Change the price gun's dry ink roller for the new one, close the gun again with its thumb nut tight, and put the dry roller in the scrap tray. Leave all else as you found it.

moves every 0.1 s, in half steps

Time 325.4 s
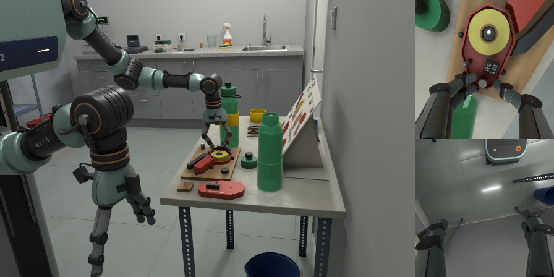C521 R458595375501600499538500592126t500425646i512574647m488574647e389561403 L505621555505600500400505495027t500523646i512479647m488479647e424554572

L498476499
L497470501
L497470501
L497482498
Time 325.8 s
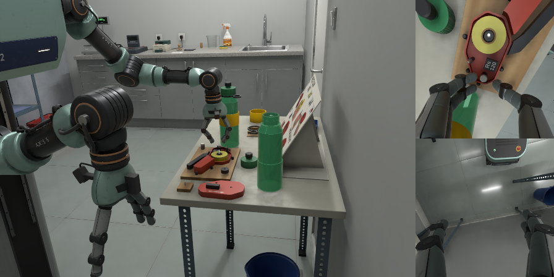C521 R458595375501600499538500592126t500425646i512574647m488574647e389561403 L505616555505600500400505495026t500522645i512479647m488479647e424552575

hold
hold
L498492499t500502500i500498500m500499500
L496486495t500503500i500497500m500498500
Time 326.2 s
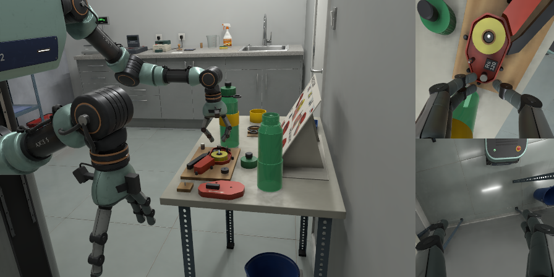C521 R458595375501600499538500592126t500425646i512574647m488574647e389561403 L505615555505600500400505495028t500523645i512478647m488478647e425551575

L495478488
L495472481i500499500
L495468469500492500500
L493472457500484500500
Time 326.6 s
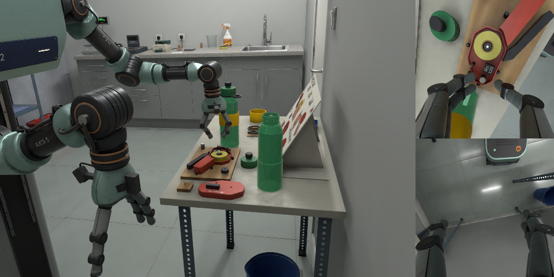C521 R458595375501600499538500592126t500425646i512574647m488574647e389561403 L505609550505600501401505491032t500525645i512476647m488477647e425551575

L494484443499476502500
L495494434497468501500
L497500431497464501500
L495502434499464502500
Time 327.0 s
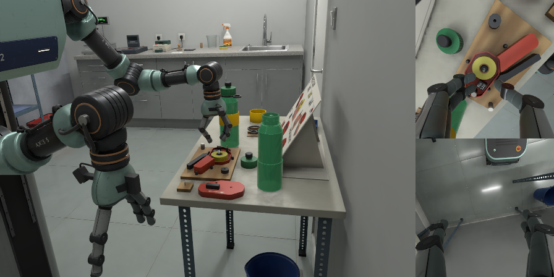C521 R458595374501600499538500592126t500425646i512574647m488574647e389561403 L504609536504600500405504468032t500525645i512476647m488477647e426557565

L495500434499464502500
L495498434499464502500
L494500436499464502500
L495502434500462500500
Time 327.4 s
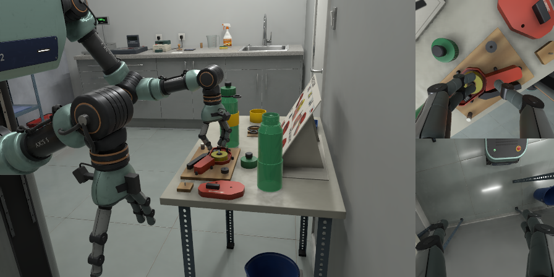C521 R458595374501600499538500592126t500425646i512574647m488574647e389561403 L503609522503600500418502443032t500525645i512476647m488477647e427563551

L495502434500464500500
L493502433497464501500
L495502434497464501500
L497500433499464502500
